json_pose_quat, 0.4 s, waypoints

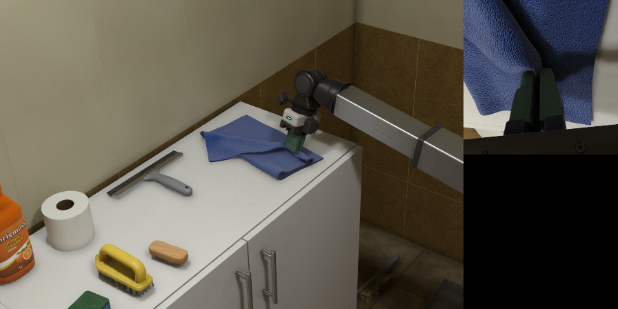R 624 -698 32, 28 13 -95, -78 -55 -31, 4. Camera 861 1042 1165, -3 -84 -55, -99 8 -6
{"arm": {"position": [0.624, -0.698, 0.032], "rotation": [0.126, -0.875, 0.458, -0.096], "gripper": 0.004}}

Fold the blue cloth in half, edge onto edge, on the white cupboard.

{"arm": {"position": [0.623, -0.698, 0.028], "rotation": [0.126, -0.874, 0.459, -0.096], "gripper": 0.030}}
